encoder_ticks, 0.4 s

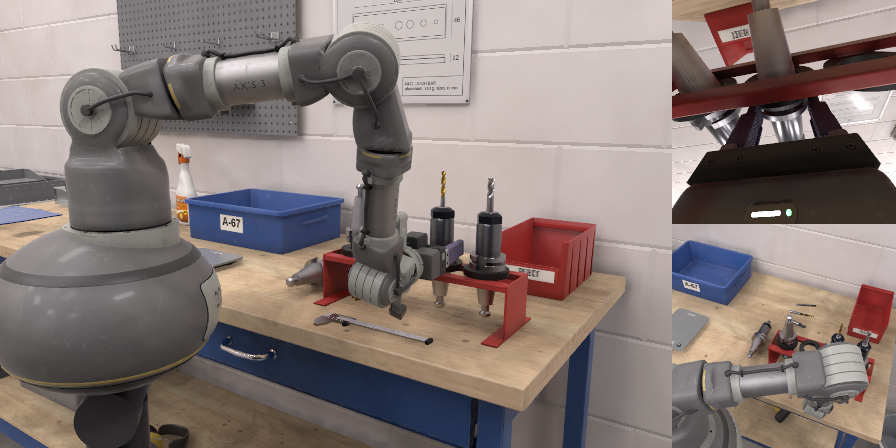R joints 21 75 17 110 -60 -82 -12, 570 125 139, 71 70 6, -70 71 -1, 63. Torso joints 305. Camera 213 -920 397, 15 97 -20, 99 -15 0
2286,2902,2239,3294,1364,1121,1914,63,305

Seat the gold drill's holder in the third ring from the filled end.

2286,2905,2241,3292,1363,1119,1916,75,305
